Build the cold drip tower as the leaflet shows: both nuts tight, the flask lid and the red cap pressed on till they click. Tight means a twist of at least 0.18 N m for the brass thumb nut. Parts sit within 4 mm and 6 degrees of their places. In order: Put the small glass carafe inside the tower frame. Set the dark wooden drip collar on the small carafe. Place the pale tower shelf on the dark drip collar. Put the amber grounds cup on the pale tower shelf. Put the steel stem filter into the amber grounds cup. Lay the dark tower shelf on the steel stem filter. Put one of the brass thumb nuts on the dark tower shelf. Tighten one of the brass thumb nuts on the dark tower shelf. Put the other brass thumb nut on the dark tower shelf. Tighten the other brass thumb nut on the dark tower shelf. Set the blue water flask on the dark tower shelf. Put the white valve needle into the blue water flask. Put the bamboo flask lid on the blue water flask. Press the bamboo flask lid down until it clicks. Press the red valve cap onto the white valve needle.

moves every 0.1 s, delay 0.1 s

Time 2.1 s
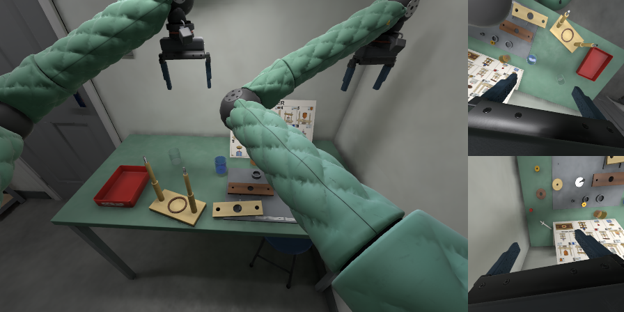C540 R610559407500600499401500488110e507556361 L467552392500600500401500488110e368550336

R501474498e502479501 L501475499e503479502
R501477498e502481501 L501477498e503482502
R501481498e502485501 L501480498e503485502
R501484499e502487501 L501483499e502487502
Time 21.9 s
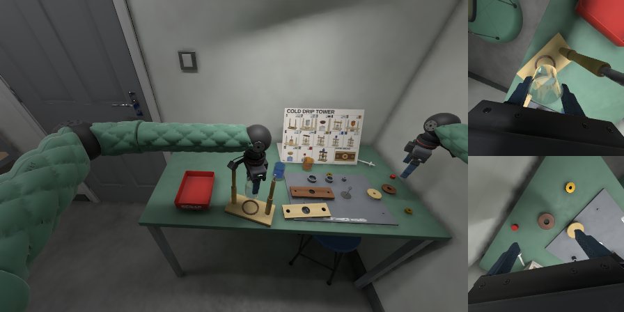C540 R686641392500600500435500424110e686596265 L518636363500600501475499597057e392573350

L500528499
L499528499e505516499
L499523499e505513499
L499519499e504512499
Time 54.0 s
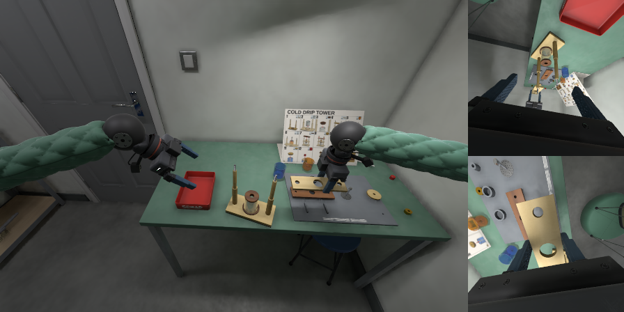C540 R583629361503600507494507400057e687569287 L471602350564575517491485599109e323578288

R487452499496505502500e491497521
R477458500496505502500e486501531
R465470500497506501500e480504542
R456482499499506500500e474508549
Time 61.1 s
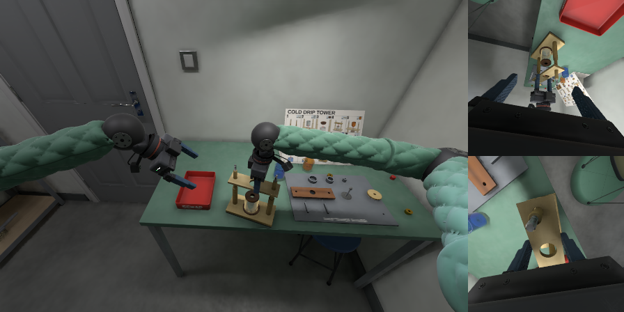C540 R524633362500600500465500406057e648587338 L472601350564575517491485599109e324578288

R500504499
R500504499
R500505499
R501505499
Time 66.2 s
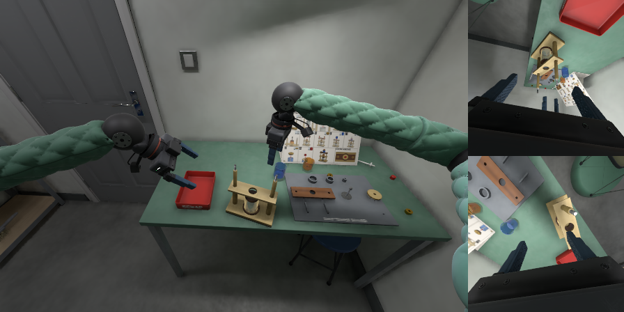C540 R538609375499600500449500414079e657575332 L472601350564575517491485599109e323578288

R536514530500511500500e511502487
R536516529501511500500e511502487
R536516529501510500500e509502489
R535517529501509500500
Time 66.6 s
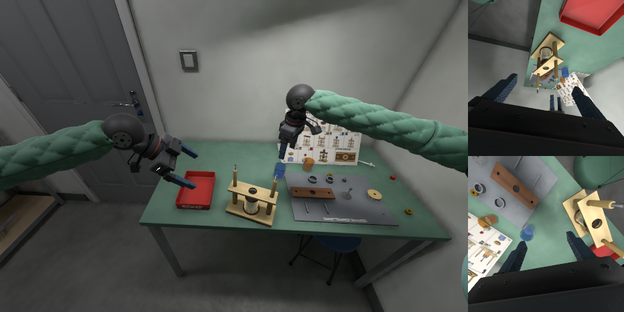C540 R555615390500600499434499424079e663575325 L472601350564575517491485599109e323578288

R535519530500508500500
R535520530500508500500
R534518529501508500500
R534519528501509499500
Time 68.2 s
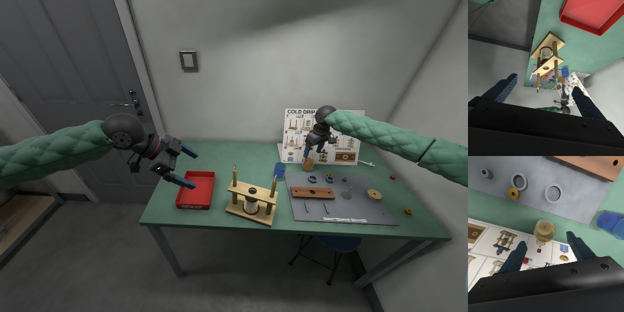C540 R601651429500600500411500454079e666584319 L471601350564575517491485599109e323578288

R499526500e491510508
R500522500
R500518500
R500513499
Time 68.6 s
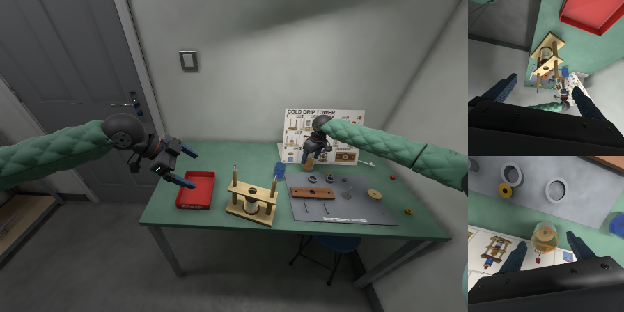C540 R601662429500600500411500454079e665587320 L471601350564575517491485599109e323578288

R499508499500500500500
R499503499
hold
hold
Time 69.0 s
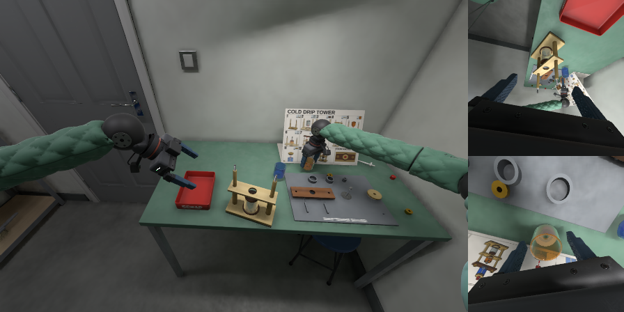C540 R601666429500600500411500454079e664589320 L471601350564575517491485599109e323578288

hold
hold
hold
R498497499
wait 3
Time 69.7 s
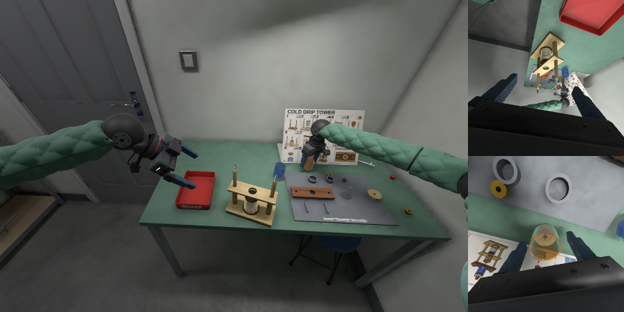C540 R601666429500600500411500454079e664589320 L471601350564575517491485599109e323578288

R499497499500500500495
hold
hold
R500498499500500500495
hold
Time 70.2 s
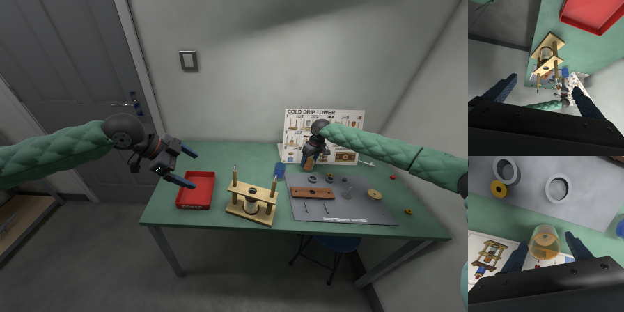C540 R601666429499600500411499454069e664589320 L471601350564575517491485599109e323578288

R499498499500500500495
hold
R499498499500500500495
hold
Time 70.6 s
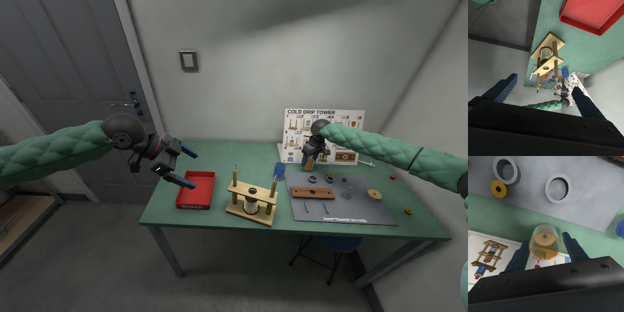C540 R601666429499600500411499454059e664589320 L471601350564575517491485599109e323578288

R500498499500500499495
hold
R499499499500500500495
hold
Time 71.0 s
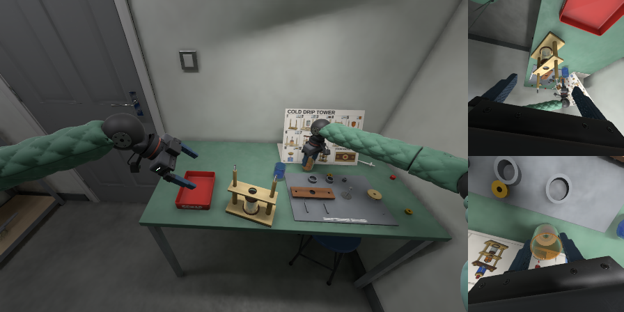C540 R601666429500600499411500454053e664589320 L471601350564575517491485599109e323578288

hold
hold
R499499499500500500495
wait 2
R499494498
R498488498
R498480498
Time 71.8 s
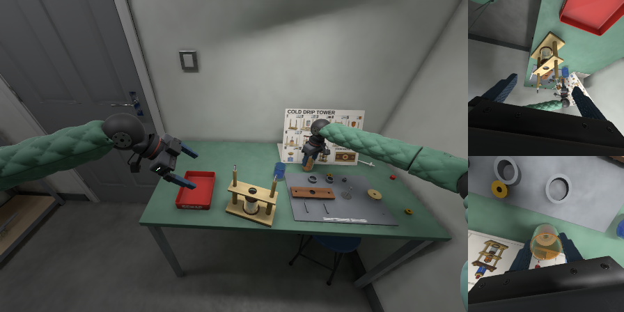C540 R601666429500600499411500454053e664589320 L471601350564575517491485599109e323578288

R498473497
R497466495
R495462493e501487503
R491457490
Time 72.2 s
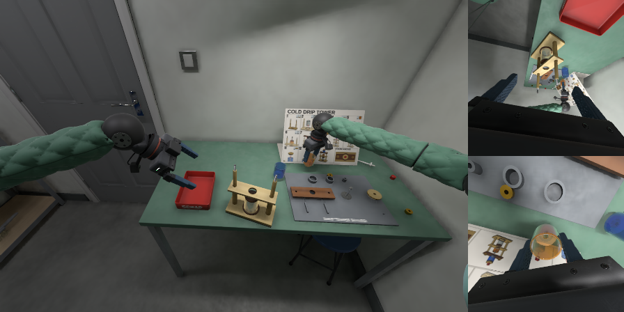C540 R600656428500600500411500454053e665586319 L471601350564575517491485599109e323578288

R488455487
R481457483
R477462480500499500500
R471468476500498500500
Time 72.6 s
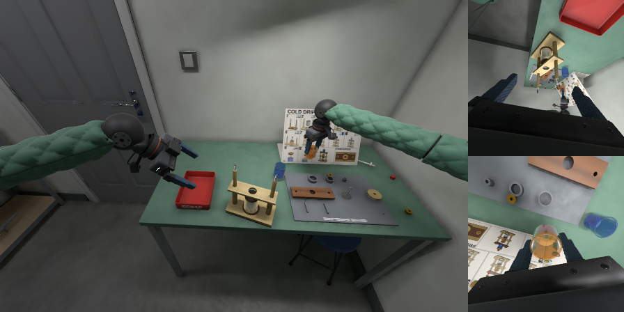C540 R596641424500600500411500454053e668580318 L471601350564575517491485599109e323578288

R468474473500498500500
R465482471500498500500
R462486471500498500500e493500509
R461490470499498500500e491499512
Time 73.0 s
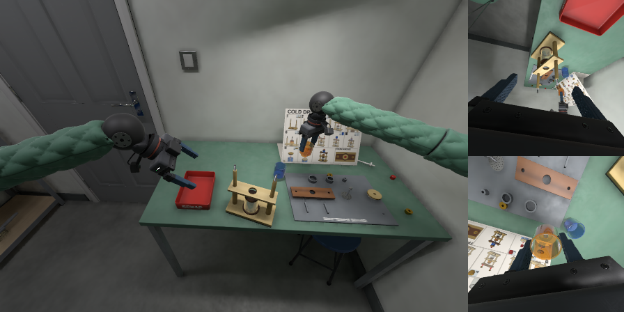C540 R583628413500600500412500452053e668578318 L471601350564575517491485599109e323578288

R461490470499498500500e491501512
R461492469500498500500
R462493470500498501500
R461493468500498501500
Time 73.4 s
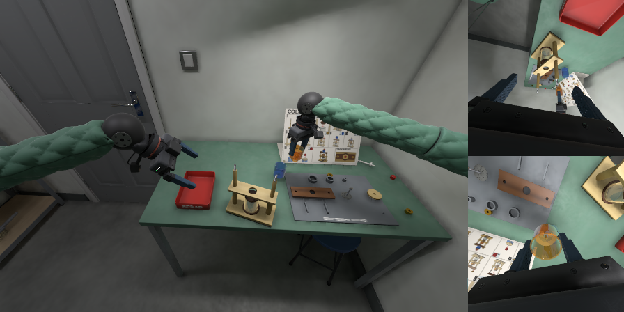C540 R567625401500600500414500450053e666577321 L472601350564575517491485599109e323578288

R462493468499498500500
R461493468499498500500
R460493469500498500500
R461492470500498500500e479504521
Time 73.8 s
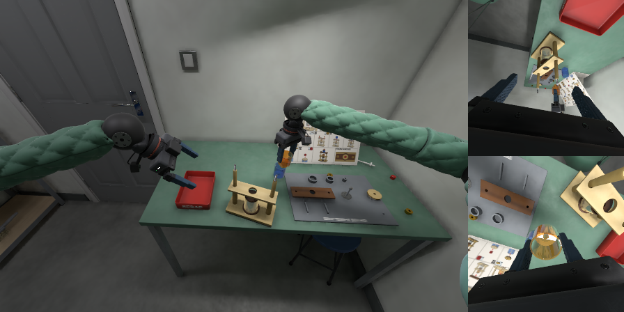C540 R553623390500600500415500448053e661579327 L472601350564575517491485599109e323578288

R462491471500498500500e479504521
R465492473e477504521
R468494474500498500500e479505519
R471497476e479505518
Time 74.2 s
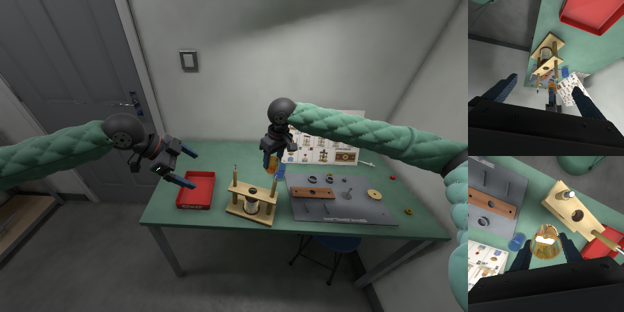C540 R536620377500600500416500445053e654581334 L472601350564575517491485599109e324578288

R475499479
R480503482499499501500
R483506485
R487511488
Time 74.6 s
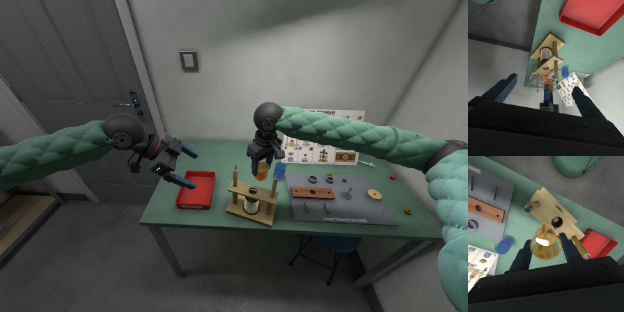C540 R525621368500600500417500444053e647583340 L472601350564575517491485599109e324578288

R489514489
R492516492
R495515494
R497511496
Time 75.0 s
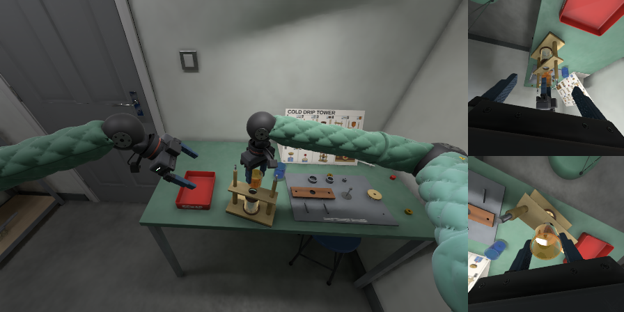C540 R520627364500600499418499443053e644587341 L472601350564575517491485599109e324578288

R498507497
hold
hold
R501499499
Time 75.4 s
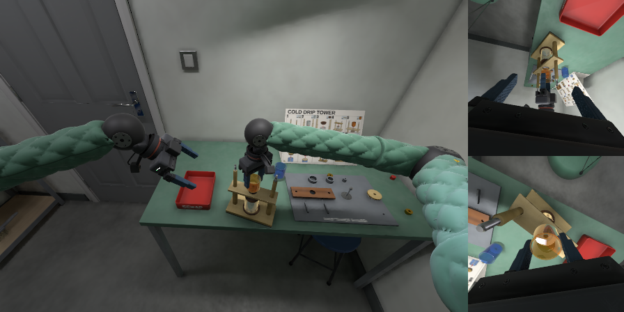C540 R519631363500600499418499443053e643589341 L472601350564575517491485599109e324578288

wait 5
R501499499
hold
hold
R501498499
hold
hold
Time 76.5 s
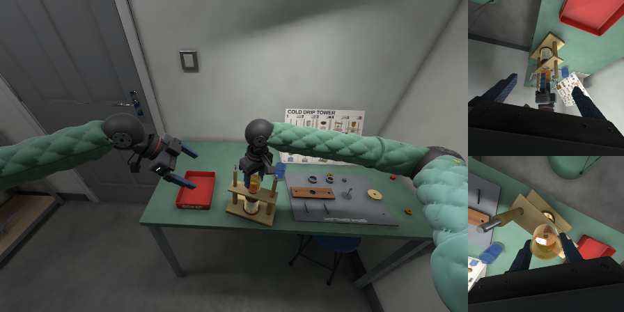C540 R520631363500600499418499443053e643589341 L472601350564575517491485599109e324578288

R501500499
hold
R501501500
hold
R501501500
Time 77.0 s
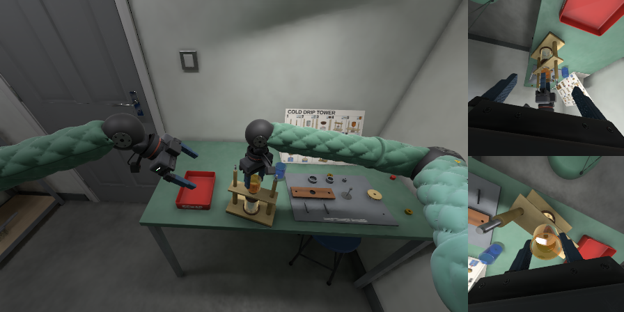C540 R520631364500600499418499443053e643589341 L472601350564575517491485599109e324578288

R500502499
R500503499
R501502499
R501502499
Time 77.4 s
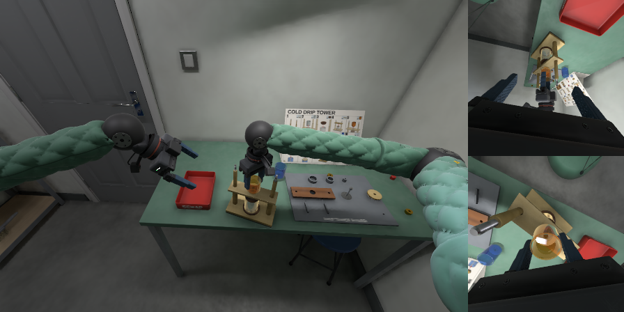C540 R520633364500600499418499443053e643590341 L472601350564575517491485599109e324578288

R501502499
R501503499
R501502499
R500502499
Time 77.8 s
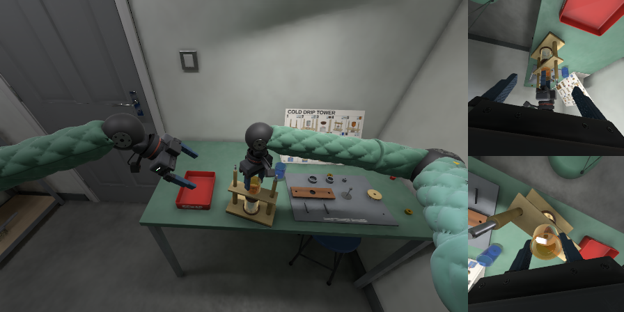C540 R520634364500600499418499443053e644590340 L472601350564575517491485599109e324578288

R500502499
R500502499
R501501499
hold
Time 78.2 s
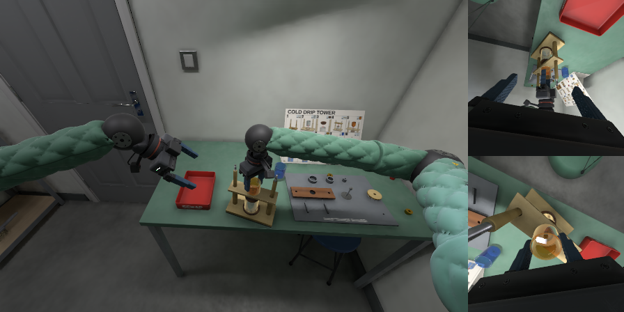C540 R520636364500600499418499443053e644591340 L472601350564575517491485599109e324578288

R500500499
R500500499
R500501499
R500502499
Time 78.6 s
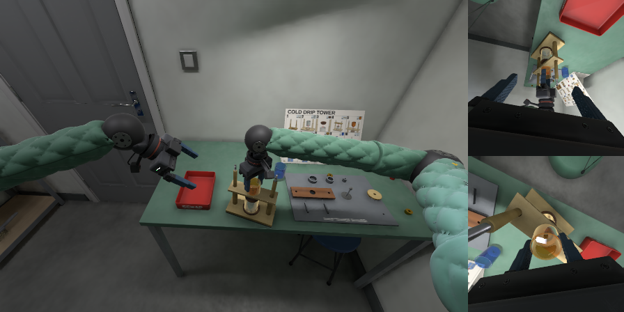C540 R520636364500600499418500443053e643591340 L472601350564575517491485599109e324578288

R501499499500500500500
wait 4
R500499499
R500499499500500500517
hold
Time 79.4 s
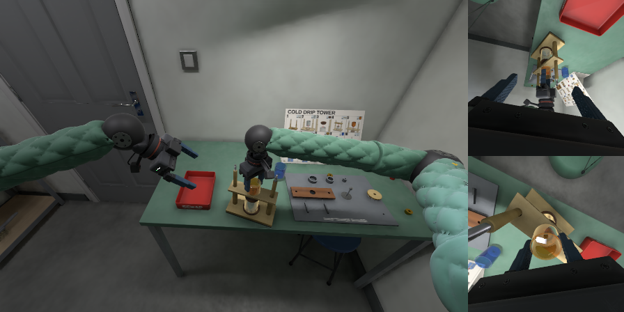C540 R520636364500600500418500443053e644591340 L472601350564575517491485599109e324578288

hold
hold
hold
hold
R500494498
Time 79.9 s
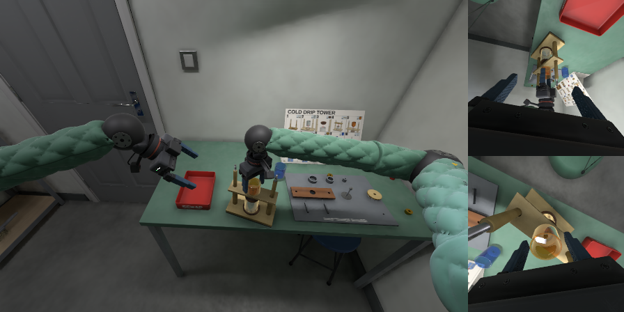C540 R520636364500600499418500443070e643591340 L472601350564575517491485599109e324578288

R500488498
R501480499
R501474499
R500467499
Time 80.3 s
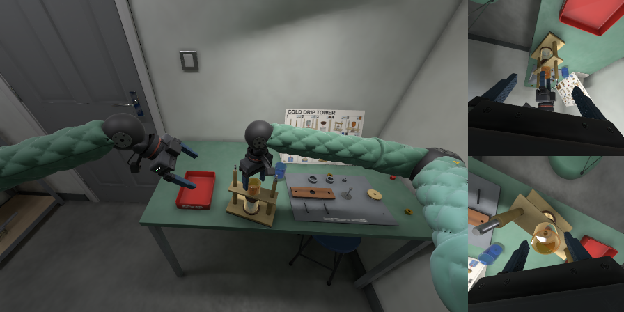C540 R520631364500600499418500443070e643590341 L472601350564575517491485599109e324578288

R500462499
R501459499
R504458500500500500497
R515465501
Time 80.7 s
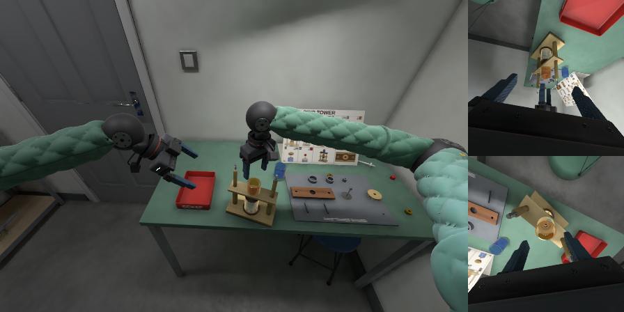C540 R520615364500600500418500443070e643584343 L472601350564575517491485599109e324578288

R529476504500501500500e521485486
R542488505500501500495e532488475
R548498506500501500500
R550504507500501500495
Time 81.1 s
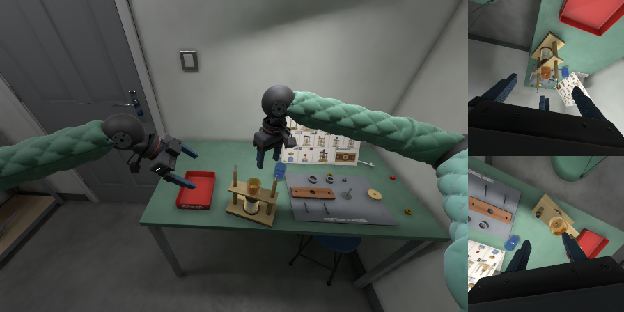C540 R533607366500600500417500444062e651577338 L472601350564575517491485599109e324578288

R550506508500502500500
R547506507500502500496
R548507507
R547508507501501499497
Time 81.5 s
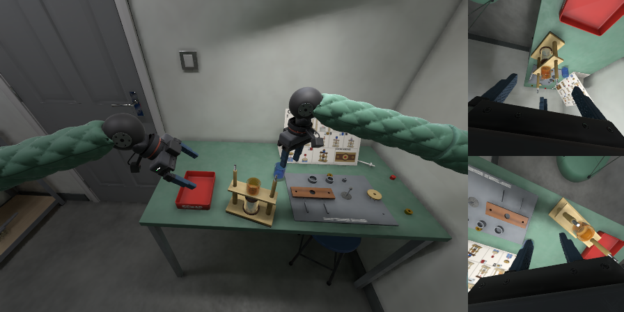C540 R552610369500600499416499446053e666575322 L472601350564575517491485599109e323578288

R547510507501502499495
R545513506e521494468
R545515507500501500500e519493469
R545517507500502500500
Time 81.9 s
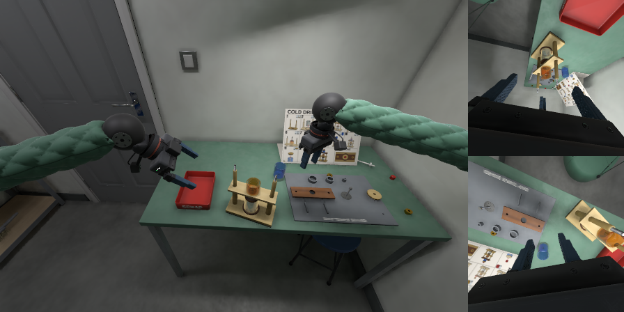C540 R572616373500600500415500447048e677573307 L471601350564575517491485599109e323578288

R545517506
R545517506500502499500
R544516507500502499496
R544517507
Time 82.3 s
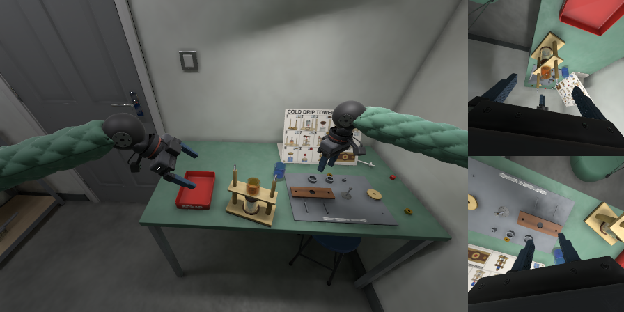C540 R591623376500600499414500450048e684570293 L471601350564575517491485599109e323578288

R543516507501501500500
R544517506501502500500
R544516506
R542516506500502500500
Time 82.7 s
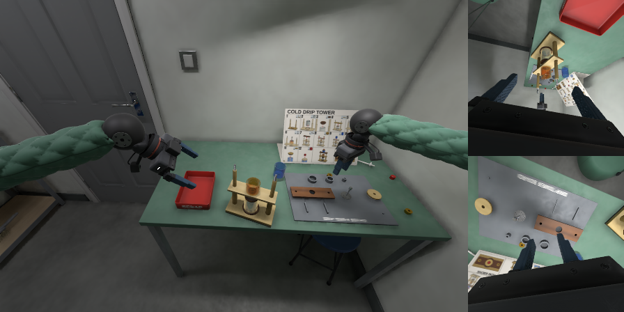C540 R609631379500600500412500452044e689567282 L471601350564575517491485599109e323578288

R539516506500502500496
R533517504
R528518503501501499500
R522520502
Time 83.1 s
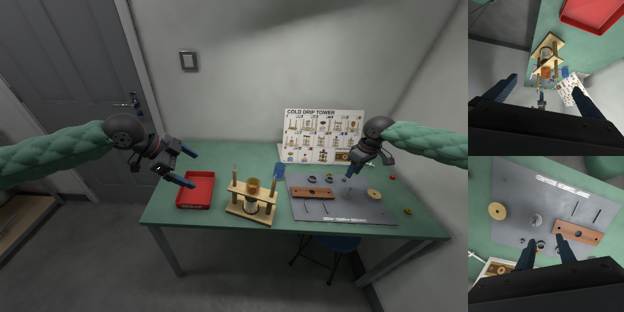C540 R625638382500600499412500453040e691565275 L471601350564575517491485599109e323578288

R517522502
R511524501
R506525500
R502525500
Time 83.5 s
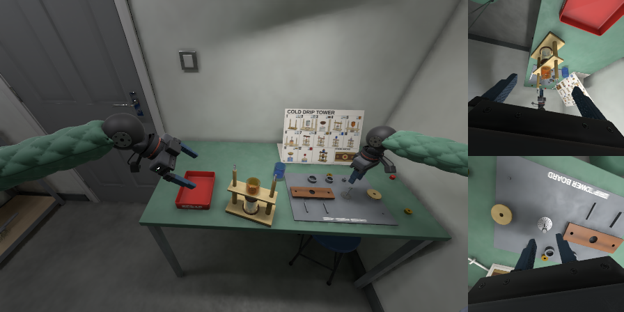C540 R631649383500600500411500454040e691566273 L471601350564575517491485599109e323578288

R501525499
R500522499e497505510
R499518499e497505509
R499511500
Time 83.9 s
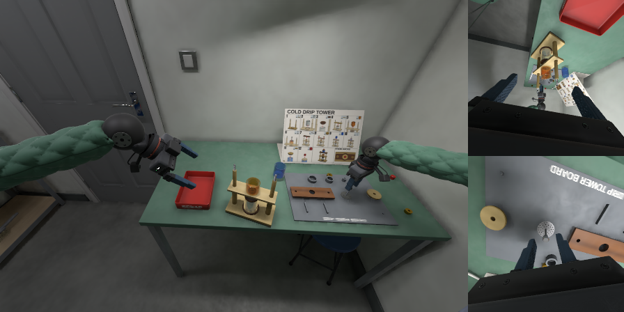C540 R632659383500600500411500454040e691568275 L471601350564575517491485599109e323578288

R500508498
R500503499
hold
hold
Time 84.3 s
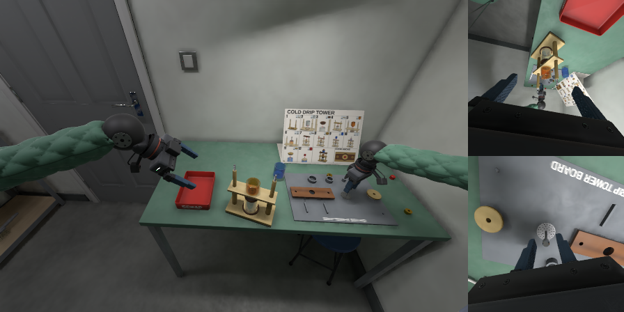C540 R632663383500600500411500454040e690569276 L471601350564575517491485599109e323578288

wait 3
R499497499
hold
hold
R499498499
hold
R499498499500500500495
R500498498
